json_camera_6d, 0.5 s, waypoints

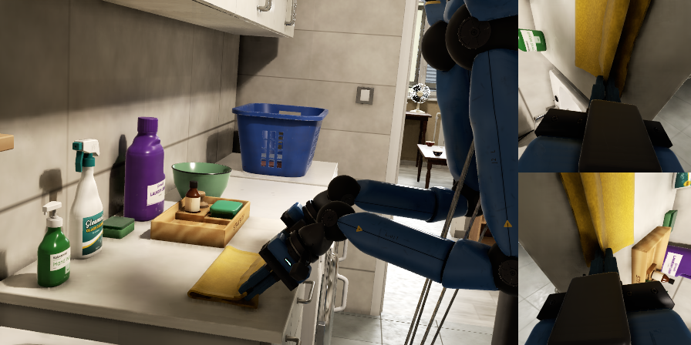R 29 184 1429, -74 63 24, -65 -76 -2, 6. L -21 230 1169, -74 62 25, 65 76 1, 7. Base. Camera 479, 7 -98 -18
{"right": {"position": [0.029, 0.184, 1.429], "rotation": [-0.176, 0.171, -0.969, -0.651, -0.759, -0.016], "gripper": 0.006}, "left": {"position": [-0.021, 0.230, 1.169], "rotation": [0.180, -0.169, 0.969, 0.647, 0.762, 0.013], "gripper": 0.007}, "base": [0.000, 0.000, 0.000]}

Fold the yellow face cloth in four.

{"right": {"position": [0.027, 0.182, 1.430], "rotation": [-0.176, 0.171, -0.969, -0.654, -0.757, -0.015], "gripper": 0.022}, "left": {"position": [-0.023, 0.228, 1.169], "rotation": [0.179, -0.171, 0.969, 0.655, 0.755, 0.012], "gripper": 0.025}, "base": [0.000, 0.000, 0.000]}
